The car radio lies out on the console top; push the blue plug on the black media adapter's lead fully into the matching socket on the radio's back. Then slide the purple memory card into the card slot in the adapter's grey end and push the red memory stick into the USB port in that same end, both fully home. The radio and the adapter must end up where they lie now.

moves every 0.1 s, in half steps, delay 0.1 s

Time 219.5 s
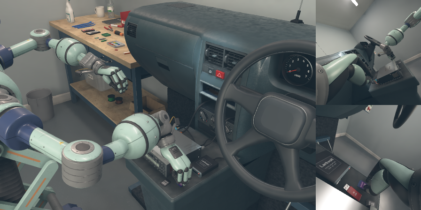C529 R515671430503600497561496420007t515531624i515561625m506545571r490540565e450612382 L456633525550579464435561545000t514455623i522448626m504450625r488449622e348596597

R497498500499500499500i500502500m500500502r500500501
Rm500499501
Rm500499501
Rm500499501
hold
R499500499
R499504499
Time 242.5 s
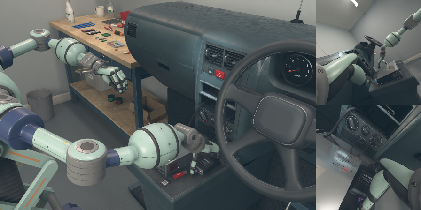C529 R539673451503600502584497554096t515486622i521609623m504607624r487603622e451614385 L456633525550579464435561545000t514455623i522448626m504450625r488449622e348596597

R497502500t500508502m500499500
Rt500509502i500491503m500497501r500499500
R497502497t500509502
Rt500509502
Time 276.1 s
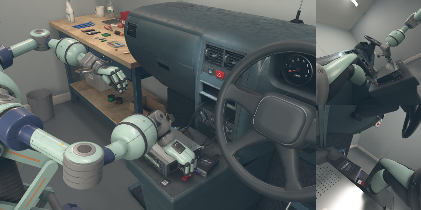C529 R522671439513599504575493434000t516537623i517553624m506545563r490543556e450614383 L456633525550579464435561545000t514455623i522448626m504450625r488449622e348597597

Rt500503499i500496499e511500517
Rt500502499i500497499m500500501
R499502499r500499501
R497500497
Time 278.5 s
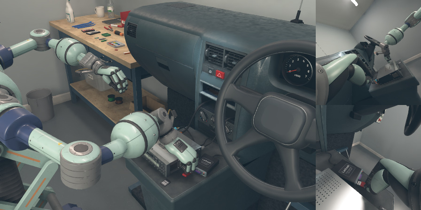C529 R523669441511598514575501434000t515537623i517552624m506545565r490543557e449612381 L456633525550579464435561545000t514455623i522448626m504450625r488449622e348596597

hold
hold
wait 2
R497496500
R496496498500502500500
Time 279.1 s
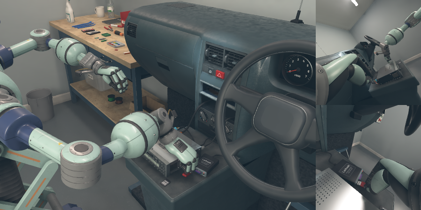C529 R523669441511599513575501434000t515537623i517553624m506545564r490543557e449612381 L456634525550579464435561545000t514455623i522448626m504450625r488449622e348597597

R497496497
R499496499
R500498500
hold
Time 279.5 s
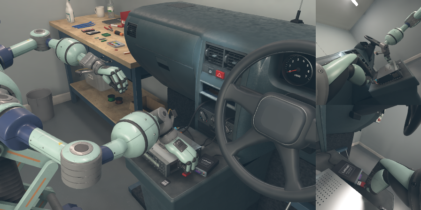C529 R523668440511599513574501433000t515537623i517553624m506545564r490543557e449612381 L456633525550579464435561545000t514455623i522448626m504450625r488449622e348597597

R499500501
R499498501
R500498500
R500498500
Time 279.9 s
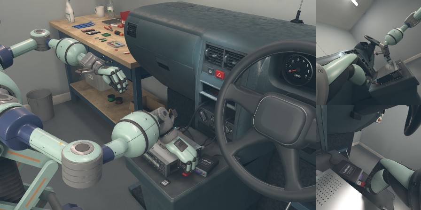C529 R523668441511599513574501433000t515537623i517553624m506545564r490543557e449613382 L456634525550579464435561545000t514455623i522448626m504450625r488449622e348597597

R500500500
R500498500
R499498501
hold
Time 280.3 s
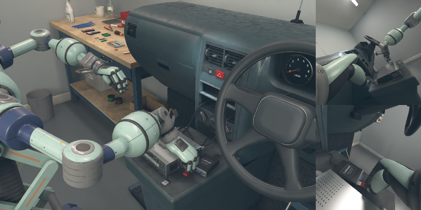C529 R524668441511599513574501433000t515537623i517553624m506545564r490543557e450613383 L456634525550579464435561545000t514455623i522448626m504450625r488449622e348597597

hold
hold
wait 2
R499500499500502500500
hold
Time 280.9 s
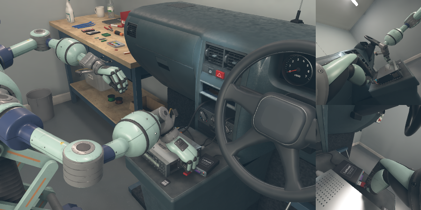C529 R524669442511599513574501433000t515537623i517553624m506545564r490543557e450613383 L456633525550579464435561545000t514455623i522448626m504450625r488449622e348597597

R497502500500504500500
R496502498
R496502498500504500500t501502499
Ri500498499
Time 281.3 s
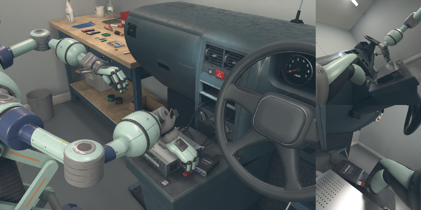C529 R524669442511599513572501431000t515537623i517553624m506545564r490543557e450613383 L456634525550579464435561545000t514455623i522448626m504450625r488449622e348597597

R497502500500502500500m500500501
R499502499500502500500
hold
R499500499
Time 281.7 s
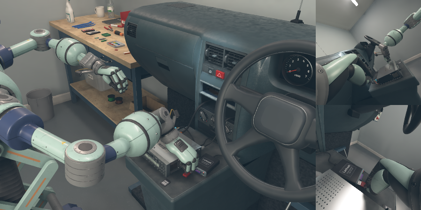C529 R524670442511599513571501430000t515537623i517553624m507545565r490543557e450613384 L456634525550579464435561545000t514455623i522448626m504450625r488449622e348597597

Rr500500501
hold
R497498500
hold
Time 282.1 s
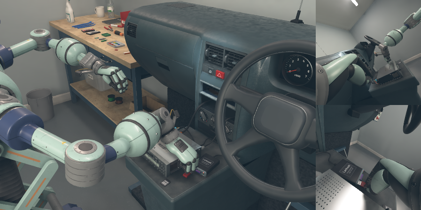C529 R524670442511599513571501430000t515537623i517553624m507545565r490543558e451614384 L456634525550579464435561545000t514455623i522448626m504450625r488449622e348597597

Rt500502500
R499498499
hold
hold
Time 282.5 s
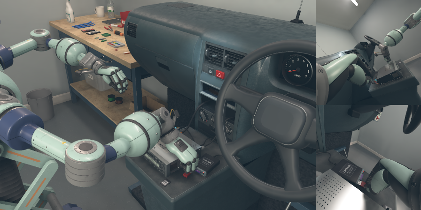C529 R524670442511599513571501430000t515537623i517553624m507545565r490543558e451614384 L456633525550579464435561545000t514455623i522448626m504450625r488449622e348597597

R499498499503502497500
R496500498504504496500
R494502497506504495500
R494502497506504495500
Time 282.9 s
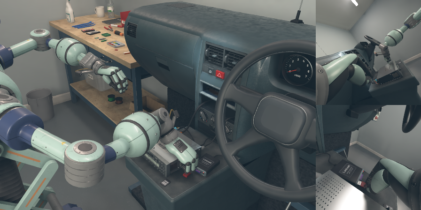C529 R524670442514598515570501428000t515537623i517553624m507545565r490543558e450614383 L456634525550579464435561545000t514455623i522448626m504450625r488449622e348597597

R496500498506504495500
R496500498506504495500
hold
hold
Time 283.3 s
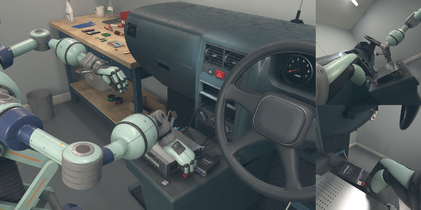C529 R523671442518597518568501426000t515537623i517553624m507545565r490543558e449614382 L456634525550579464435561545000t514455623i522448626m504450625r488449622e348596597

hold
Ri500499500m500500501r500499500
Rt501500500i499502500m500499503r500498503
Rt500498501i499505501m500500504r500499505
Rt500497501i499506501m500499507r500499506
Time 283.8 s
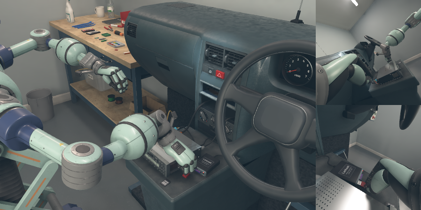C529 R523671442518597518568501426000t515537623i517553624m507544567r490541560e449614382 L456634525550579464435561545000t514455623i522448626m504450625r488449622e348597597

Rr500499505
hold
Rm500500502
R499490499t500498500
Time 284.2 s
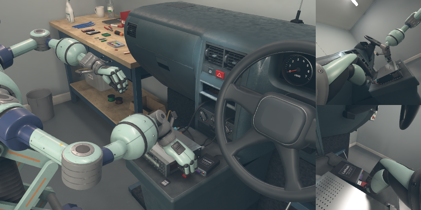C529 R523671442518597518568501426001t515535624i516559625m507543573r490540566e449614382 L456634525550579464435561545000t514455623i522448626m504450625r488449622e348597597

R502476496499496501500
R506468497491482505500t500499500
R510468502480462511500
R514474506476448515500t500501500
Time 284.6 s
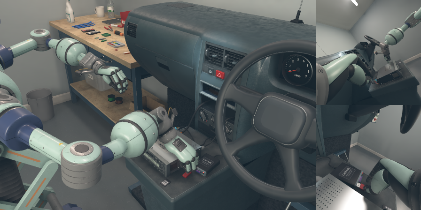C529 R524666442513598515575500434003t515533624i516559625m507543574r490540566e449612382 L456633525550579464435561545000t514455623i522448626m504450625r488449622e348597597

R514480509476442515500
R511488512481438509500
R510494513490434501500
R507500513496434498500
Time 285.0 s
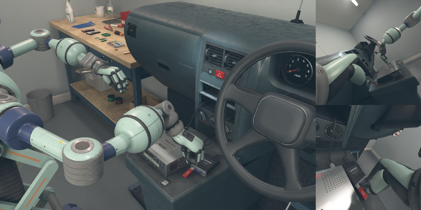C529 R527662444501600501596500474002t515534624i516559625m507543574r490540566e449611381 L456634525550579464435561545000t514455623i522448626m504450625r488449622e348597597

R504504516500434497500
R505506517502434496500e501498501
R507506519502432496500
R507504516503434497500
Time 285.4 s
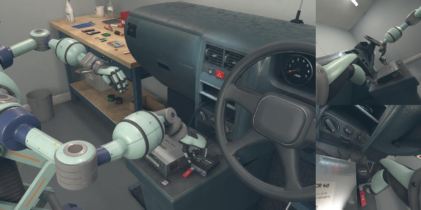C529 R529664448502600500597498525002t515534624i516559625m507543574r490540566e447610378 L456633525550579464435561545000t514455623i522448626m504450625r488449622e348596597

R505508514503436497500
R505506514503442497500
R505502511502454496500
R501500507500470497500
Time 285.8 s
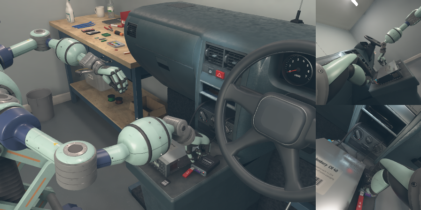C529 R531665452503600503576495565002t515534624i516559625m507543574r490540566e448611379 L456634525550579464435561545000t514455623i522448626m504450625r488449622e348597597

R497500503500486500500
hold
hold
hold
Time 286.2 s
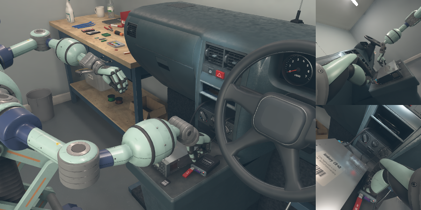C529 R531665453504600503569495572002t515534624i516559625m507543574r490540566e448611380 L456634525550579464435561545000t514455623i522448626m504450625r488449622e348597597

hold
Rt500498501i500503501
Rt500484503i499520502m499502508r500500504
Rt499461500i498545495m497524532r498507525
Rt499444489i502558485m496561539r497543547
Rt499449483i503545484m497575525r498581536
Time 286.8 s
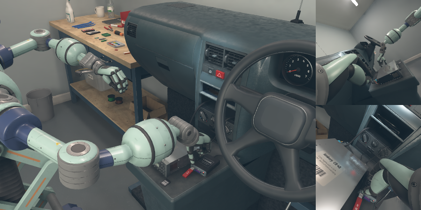C529 R531665453504600503569495572030t515518627i515580627m506547587r489540574e448611380 L456633525550579464435561545000t514455623i522448626m504450625r488449622e348597597

Rt500467483i505524489m499564501r499582511
Rt501484488i505512492m502533492
hold
Rr500505496
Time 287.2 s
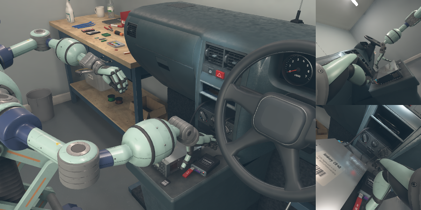C529 R531665453504600503569495572096t515465608i520627609m504629609r488628607e448611380 L456634525550579464435561545000t514455623i522448626m504450625r488449622e348597597

R497502500t500499499i500502499m500501499
R496512498r500501499
R494520497
R494520497
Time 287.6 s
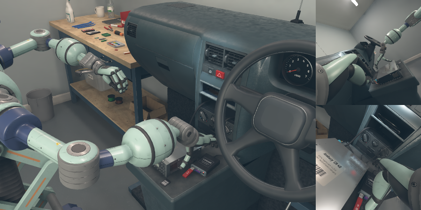C529 R531667453504600503569495572096t515464606i521630607m504630608r488631604e448612380 L456634525550579464435561545000t514455623i522448626m504450625r488449622e348597597

R496518498
R497516500
R497516500
R497516497
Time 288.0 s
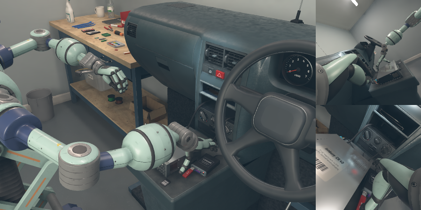C529 R531672453504600503569495572096t515464606i521630607m504630608r488631604e448613380 L456634525550579464435561545000t514455623i522448626m504450625r488449622e348597597

R497514497
R497512500
R497508500
hold
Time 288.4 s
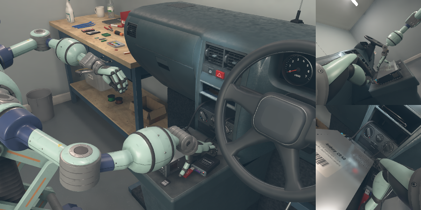C529 R531675453504600503569495572096t515464606i521630607m504630608r488631604e448614381 L456634525550579464435561545000t514455623i522448626m504450625r488449622e348597597

R496500498
hold
hold
R499500499
R499504499
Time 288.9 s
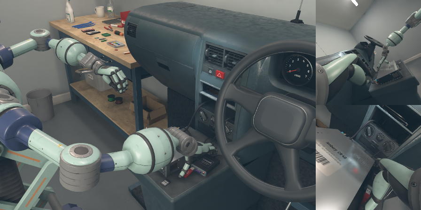C529 R531675453504600503569495572096t515464606i521630607m504630608r488631604e448614381 L456633525550579464435561545000t514455623i522448626m504450625r488449622e348597597

R497506500
R497506500
R496508498
R496510498
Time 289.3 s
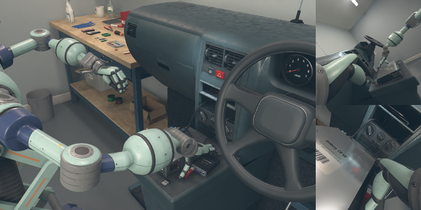C529 R531677453504600503569495572096t515463606i521630607m504630608r488631604e448614381 L456633525550579464435561545000t514455623i522448626m504450625r488449622e348597597

R497498500
hold
Rt501500500r500499501
hold
